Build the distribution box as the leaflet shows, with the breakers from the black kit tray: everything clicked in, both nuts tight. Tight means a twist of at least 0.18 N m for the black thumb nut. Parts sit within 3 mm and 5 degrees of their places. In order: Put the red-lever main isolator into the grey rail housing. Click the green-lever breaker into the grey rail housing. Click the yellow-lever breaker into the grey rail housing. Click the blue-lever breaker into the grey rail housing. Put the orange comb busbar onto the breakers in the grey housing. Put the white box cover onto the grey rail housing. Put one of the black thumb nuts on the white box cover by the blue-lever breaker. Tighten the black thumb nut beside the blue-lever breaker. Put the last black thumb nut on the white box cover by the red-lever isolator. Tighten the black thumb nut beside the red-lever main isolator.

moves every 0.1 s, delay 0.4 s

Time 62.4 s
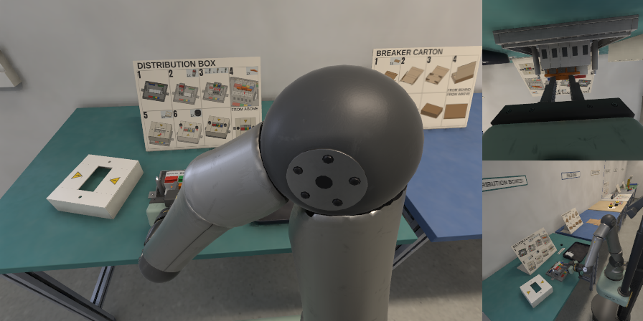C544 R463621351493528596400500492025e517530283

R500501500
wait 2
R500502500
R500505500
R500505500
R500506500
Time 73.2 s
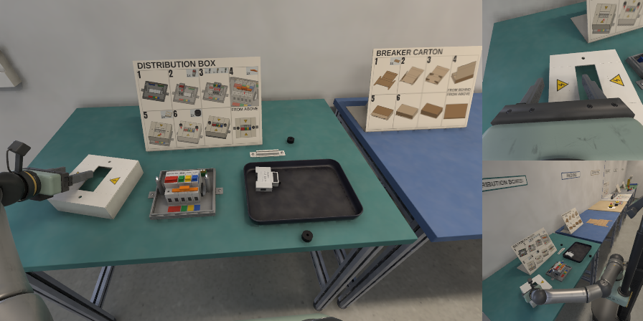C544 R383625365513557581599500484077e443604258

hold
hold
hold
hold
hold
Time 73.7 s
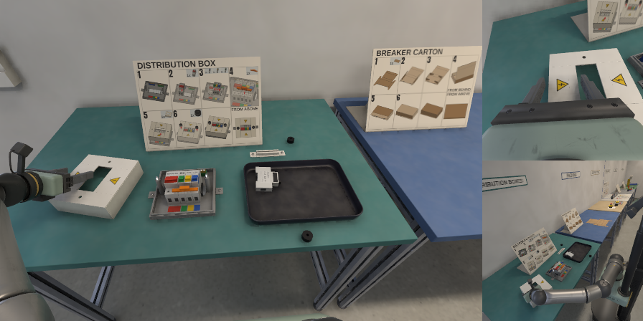C544 R383626365513557581599500484061e443605258

R500488500
R501474500499501500500
R507462501498507500500
R513458501496513501500
R524460503496517502500
R534464504497518502500
R540472505497519502500
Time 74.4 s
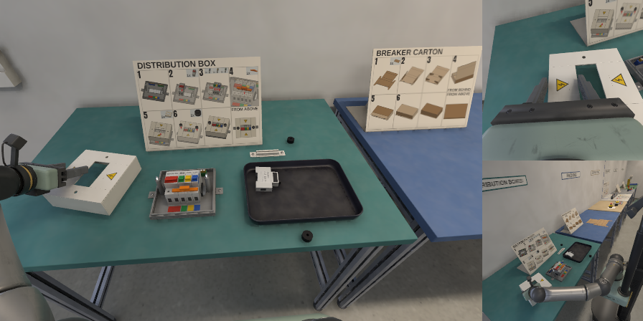C544 R384620365514558581599500483061e443602259

R545478505497519501500
R548483506497519500500
R549487505498519500500
R550490506499519500500
R550493505499519499500
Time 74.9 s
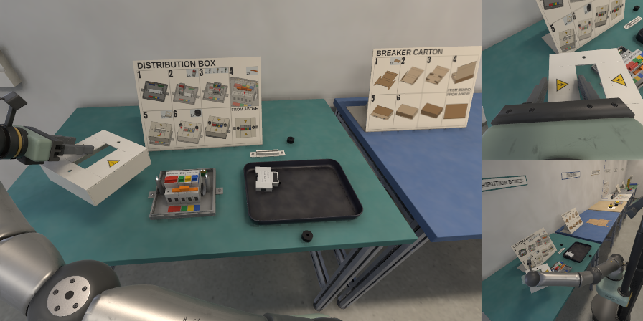C544 R400600367537564567587502451061e447591275

R550495505499520498500
R550497505499520498500
R550501505500519497500
R549505504501519497500
R545515504501519496500
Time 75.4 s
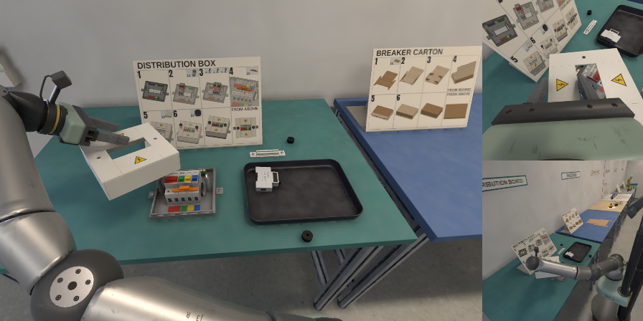C544 R424594369555566550567501426061e448587277

R540523504501519496500
R529533502501519495500
R519538499501517495500
R509535499501513496500
R503525498501508497500
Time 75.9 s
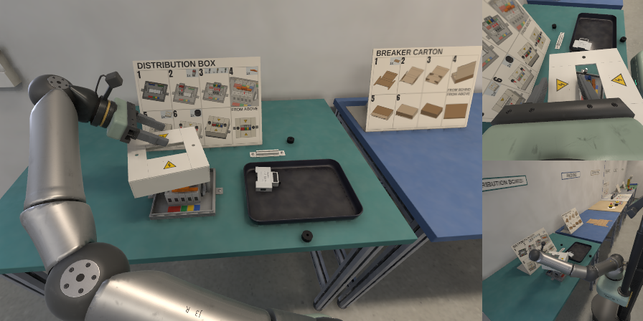C544 R453598372574563525532499405061e448591281

R501514499500504499500
hold
R500499500499500500500
hold
R499500500
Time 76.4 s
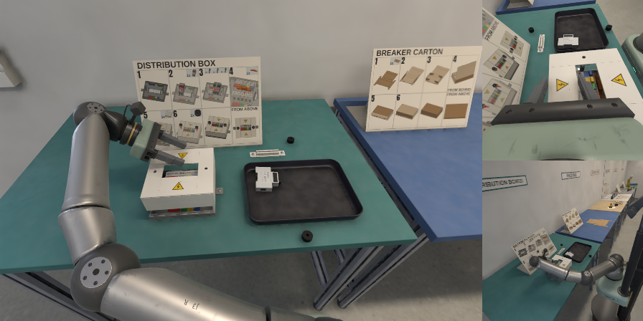C544 R460615372582557507508500400061e446604287

R499504499
R499508499
R499509499499499499500
R500508500
R500505500
